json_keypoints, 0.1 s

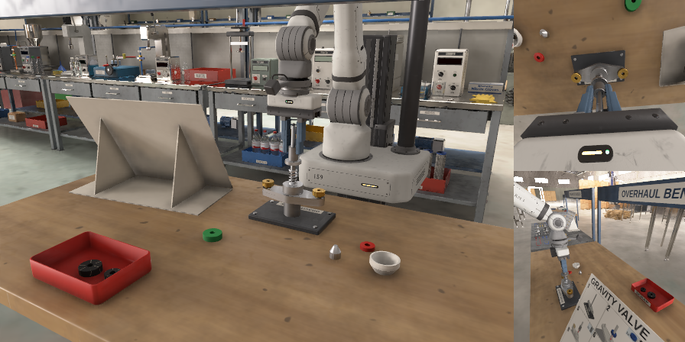R 458 15 175, 0 0 -100, 1 -100 0, 22. Base. Camera 1275 421 420, -81 -50 -31, -52 85 -1
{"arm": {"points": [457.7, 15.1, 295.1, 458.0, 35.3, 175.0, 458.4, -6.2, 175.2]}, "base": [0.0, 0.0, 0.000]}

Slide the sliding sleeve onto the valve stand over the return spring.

{"arm": {"points": [457.4, 15.1, 291.9, 457.6, 32.5, 171.8, 458.0, -3.3, 172.0]}, "base": [0.2, 0.0, 0.000]}
